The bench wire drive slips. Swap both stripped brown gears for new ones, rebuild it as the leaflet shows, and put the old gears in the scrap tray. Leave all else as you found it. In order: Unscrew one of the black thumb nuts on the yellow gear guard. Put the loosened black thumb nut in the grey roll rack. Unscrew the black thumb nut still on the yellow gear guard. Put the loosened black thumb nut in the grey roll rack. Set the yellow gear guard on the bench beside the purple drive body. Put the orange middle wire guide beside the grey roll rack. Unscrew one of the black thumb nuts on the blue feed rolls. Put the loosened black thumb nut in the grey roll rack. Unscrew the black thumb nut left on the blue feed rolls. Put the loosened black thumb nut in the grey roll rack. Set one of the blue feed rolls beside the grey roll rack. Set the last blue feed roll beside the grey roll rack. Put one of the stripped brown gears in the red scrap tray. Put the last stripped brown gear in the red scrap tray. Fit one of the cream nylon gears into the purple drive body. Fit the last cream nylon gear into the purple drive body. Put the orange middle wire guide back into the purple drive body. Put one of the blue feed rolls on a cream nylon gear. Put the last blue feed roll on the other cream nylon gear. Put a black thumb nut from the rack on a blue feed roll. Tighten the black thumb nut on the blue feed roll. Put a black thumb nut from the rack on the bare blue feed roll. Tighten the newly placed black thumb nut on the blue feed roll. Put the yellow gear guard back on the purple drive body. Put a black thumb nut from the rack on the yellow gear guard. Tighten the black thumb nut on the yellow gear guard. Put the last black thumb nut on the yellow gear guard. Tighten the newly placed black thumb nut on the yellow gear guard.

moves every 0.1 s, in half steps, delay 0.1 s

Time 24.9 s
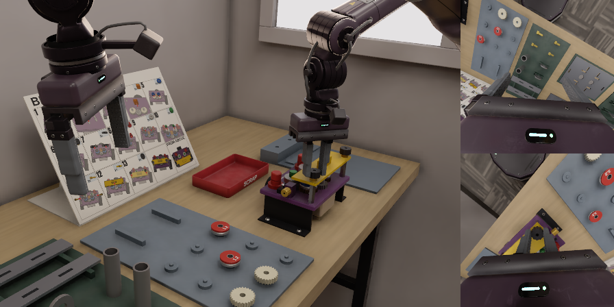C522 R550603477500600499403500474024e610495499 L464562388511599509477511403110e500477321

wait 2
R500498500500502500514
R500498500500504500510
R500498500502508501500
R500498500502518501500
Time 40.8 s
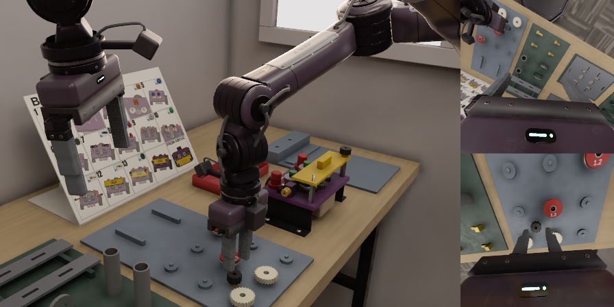C522 R509621427500600500565500576034e565524465 L463562388511599509477512403110e500477321

R539396543500592500500e527406545 Le499500508
R555414563501604498500e542410551
R566436578499608497500e563432564
R573458592498608499500e575456566
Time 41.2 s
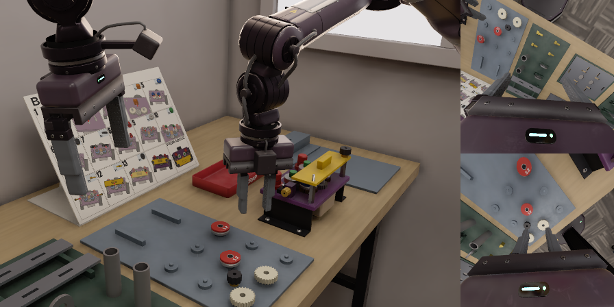C522 R518600437499600500599500516034e572505476 L464562388511599509477512403110e500477321

R576476601500608500500e584476566
R578490602501606498500e588496561
R578498600499606497500e595512558
R577502598498606499500e595512547
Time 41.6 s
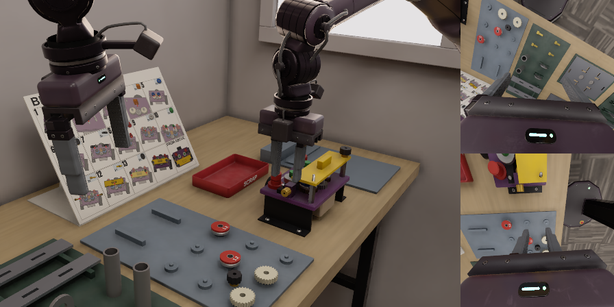C522 R534596460500600500578500438034e592499492 L464562388511599509477512403110e500477321

R579504594500606500500e594500535
R578502591501604498500e592504528
R577500593501604498500e595510521
R577502598500606500500e596516513
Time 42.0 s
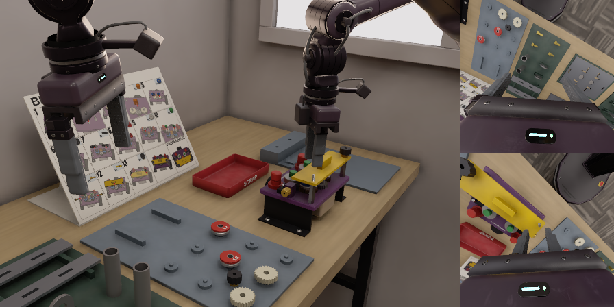C522 R551596481500600500508500400034e614500501 L464562388511599509477512403110e500477321

R577502599500606500500e586522506
R571500597501606498500e575518502
R565498591501604498500e557512497
R554496571500588500500e547512495
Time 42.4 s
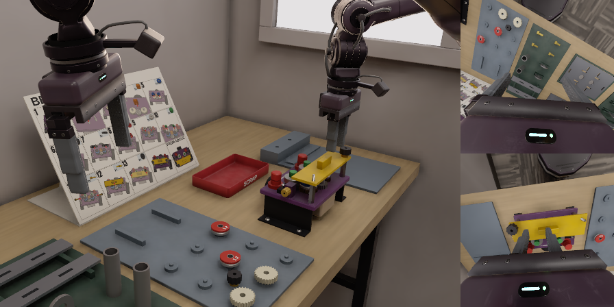C522 R567597503500600499432500427034e636504503 L464562388511599509477511403110e500477321

R538494545502566501500e532506496
R523498522503538499500
R509504506501514498500
R503506499
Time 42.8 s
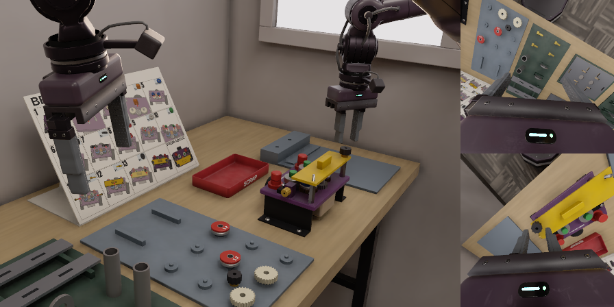C522 R575597513500600500407500462034e644506502 L464562388511599509477511403110e500477321

R500504496
R501502496
hold
hold
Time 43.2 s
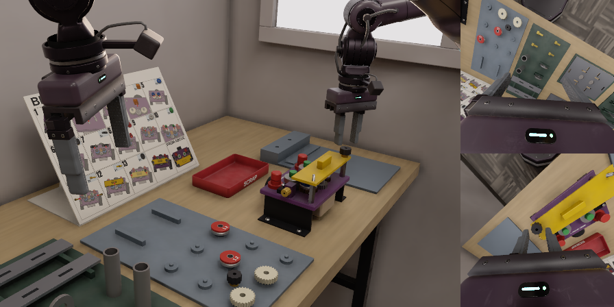C522 R575598512501600500407500462034e644506502 L464562388511599509477511403110e500477321

hold
R501502496500512500500
R501506496501522503500
R501510498501526503500
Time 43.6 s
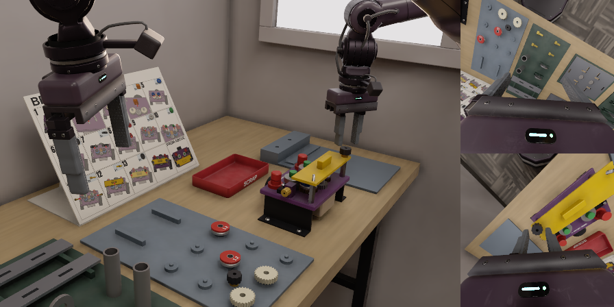C522 R575599512500600500405500468034e644507502 L464562388511599509477511403110e500477321

R501510498500524500500
R501514498
R499518497500504500500
R499514497
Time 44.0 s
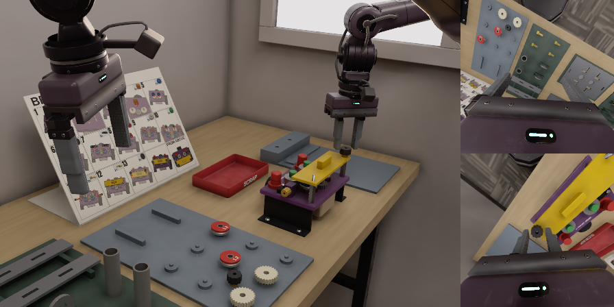C522 R575602512500600500402500481034e644508502 L464562388511599509477511403110e500477321

R501506498
hold
hold
hold
hold
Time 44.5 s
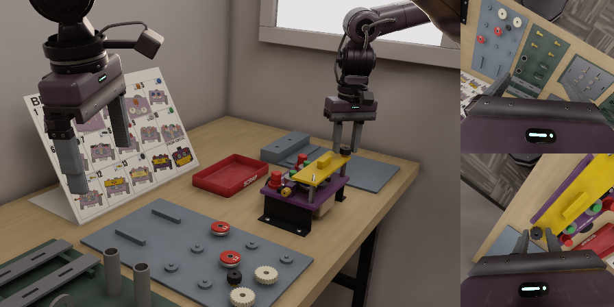C522 R575603512500600500402500481034e643508502 L464562388511599509477511403110e500477321

R501498498500498500486
R503498499500496500500
R503498497502492501500
R503498497502480501500
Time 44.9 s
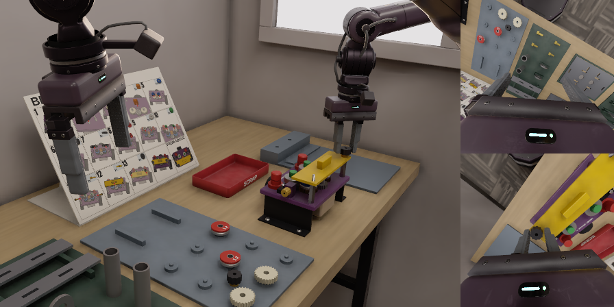C522 R575603512500600500402500479027e643508502 L464562388511599509477511403110e500477321

R501498496500442500500
R501498496500406500500e491490501
R501498496500388500500
R501498496500384500500
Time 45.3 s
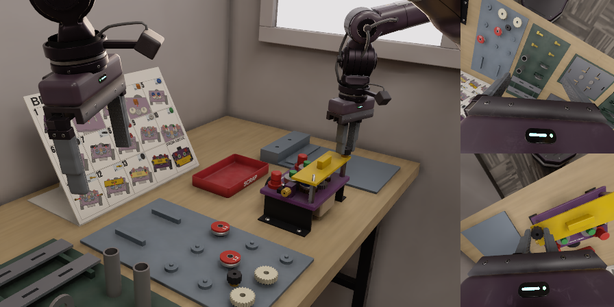C522 R575603512500600500426500433026e643507502 L464562388511599509477511403110e500477321

R503498497500386500500e487490501
R503500497500386500500
R503498497500386500500
R503498499500386500500
